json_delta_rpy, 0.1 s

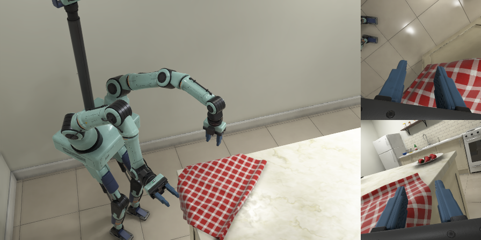R 545 -255 957, 95 -31 7, -30 -94 -17, 44. L 548 129 956, -4 1 -100, 100 -3 -4, 44. Camera 1092 -1016 2235, -40 63 -67, 86 50 -4

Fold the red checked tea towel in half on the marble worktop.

{"right": {"position": {"x": 5.2, "y": 5.0, "z": 1.4}, "rotation": {"roll": 0.2, "pitch": 3.4, "yaw": 1.0}, "grip": 0.53}, "left": {"position": {"x": 4.9, "y": -6.0, "z": 0.4}, "rotation": {"roll": 2.3, "pitch": -2.6, "yaw": -5.7}, "grip": 0.52}}
